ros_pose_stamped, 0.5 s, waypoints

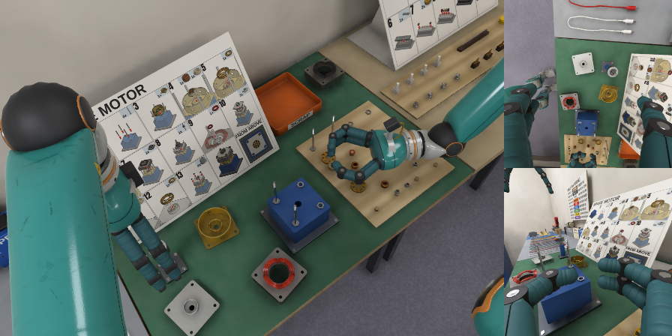R 518 -144 114, 68 73 -1, 73 -68 -2, 22, tips 0 -20 130, 12 19 131, -12 19 131. L 582 225 297, 0 0 -100, 97 -23 -1, 126, tips 0 75 145, 12 -74 147, -12 -74 147. Base. Camera 277 262 778, 44 -36 -82, -75 -65 -11
right_pose: {position: {x: 0.5178, y: -0.1444, z: 0.1143}, orientation: {x: -0.655, y: -0.274, z: -0.643, w: 0.288}}
right_gripper: {position: 0.0224}
right_thumb: {thumb_x: 0.0000, thumb_y: -0.0204, thumb_z: 0.1298}
right_index: {index_x: 0.0115, index_y: 0.0194, index_z: 0.1313}
right_middle: {middle_x: -0.0115, middle_y: 0.0188, middle_z: 0.1310}
left_pose: {position: {x: 0.5820, y: 0.2253, z: 0.2975}, orientation: {x: -0.785, y: -0.620, z: 0.001, w: 0.002}}
left_gripper: {position: 0.1261}
left_thumb: {thumb_x: 0.0000, thumb_y: 0.0751, thumb_z: 0.1454}
left_index: {index_x: 0.0115, index_y: -0.0741, index_z: 0.1465}
left_middle: {middle_x: -0.0115, middle_y: -0.0741, middle_z: 0.1465}
base: {forward: 0.0000, left: 0.0000, turn_left: 0.000}

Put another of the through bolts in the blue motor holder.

right_pose: {position: {x: 0.5494, y: -0.2655, z: 0.1015}, orientation: {x: -0.723, y: -0.054, z: -0.687, w: 0.047}}
right_gripper: {position: 0.0206}
right_thumb: {thumb_x: 0.0000, thumb_y: -0.0194, thumb_z: 0.1298}
right_index: {index_x: 0.0115, index_y: 0.0184, index_z: 0.1313}
right_middle: {middle_x: -0.0115, middle_y: 0.0178, middle_z: 0.1310}
left_pose: {position: {x: 0.5823, y: 0.2254, z: 0.2974}, orientation: {x: -0.785, y: -0.620, z: 0.001, w: 0.002}}
